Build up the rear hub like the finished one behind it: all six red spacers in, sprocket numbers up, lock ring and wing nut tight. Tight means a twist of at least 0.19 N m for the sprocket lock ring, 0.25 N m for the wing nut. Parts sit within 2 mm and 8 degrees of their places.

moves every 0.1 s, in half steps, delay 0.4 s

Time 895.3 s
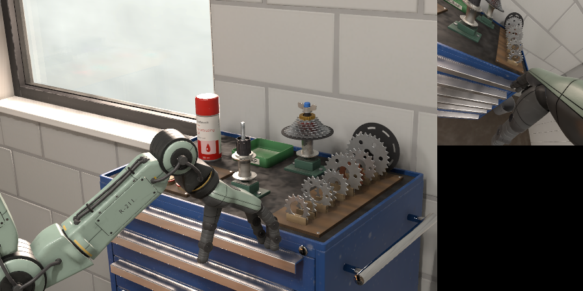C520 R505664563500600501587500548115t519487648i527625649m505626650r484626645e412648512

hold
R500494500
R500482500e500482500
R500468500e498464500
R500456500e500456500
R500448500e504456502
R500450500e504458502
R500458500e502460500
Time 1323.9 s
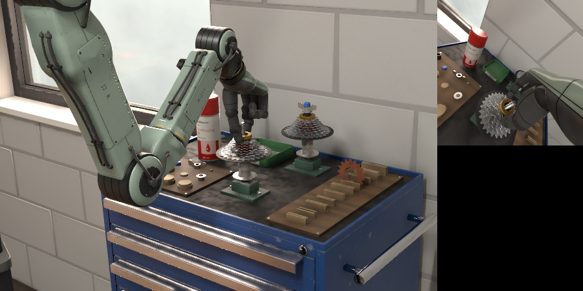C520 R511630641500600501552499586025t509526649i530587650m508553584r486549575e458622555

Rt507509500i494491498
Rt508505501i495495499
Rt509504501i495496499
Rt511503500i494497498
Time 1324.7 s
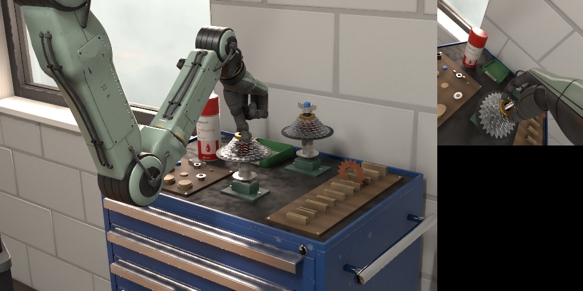C520 R511630641500600501552499586008t500538649i538575650m508553584r486549575e459622555

Rt513508498i493494498
Ri495493498
Rt504499500i497503500
Rt502496500i499506500
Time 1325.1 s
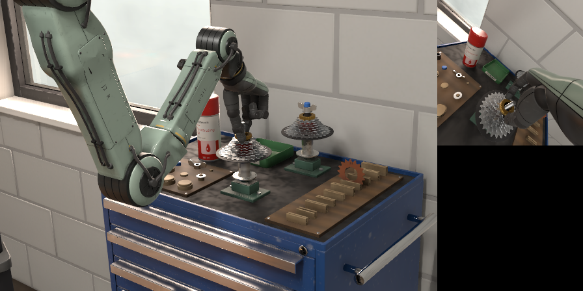C520 R511630641500600501552499586019t512530649i525582650m508553584r486549575e458622555

Rt499497500i502505500
Rt491499500i510501500
Rt483505500i517495500
Rt480510499i519490500
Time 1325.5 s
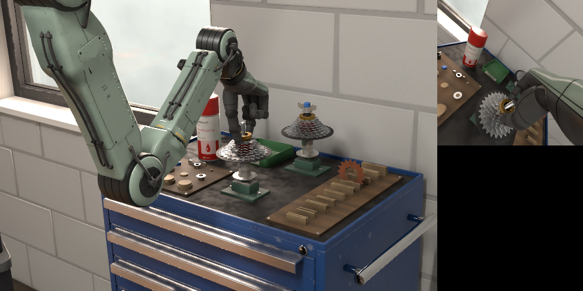C520 R511630640500600501552499586023t518527649i520586650m508553584r486549575e458622555

Rt486511499i512490500
Rt496510499i503491499
Rt505510500i496491499
Rt508510500i494491498
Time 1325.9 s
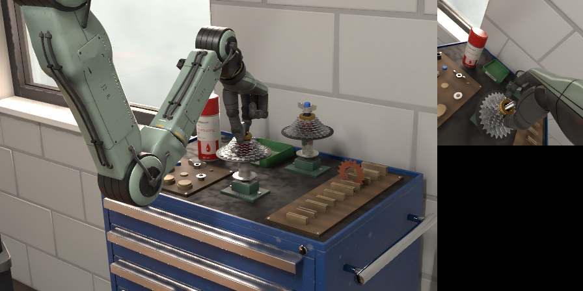C520 R511630641500600501552499586019t501530649i538583650m508553584r486549575e459622555

Rt508505501i495494499
Rt509504501i495495499
Rt510503500i494496498
Rt512503500i493497498
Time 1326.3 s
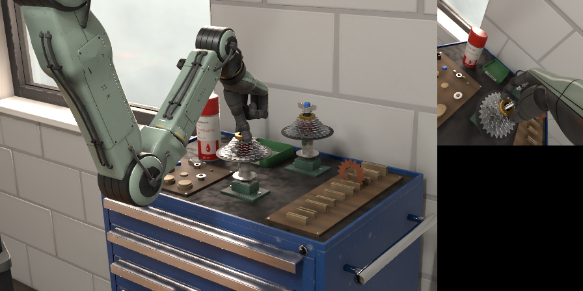C520 R511630641500600501552499586005t497540648i540574649m508553584r486549575e459622555

Rt513503499i491497498
Rt515504499i491497498
Rt515506498i491495498
Rt513507498i492494498
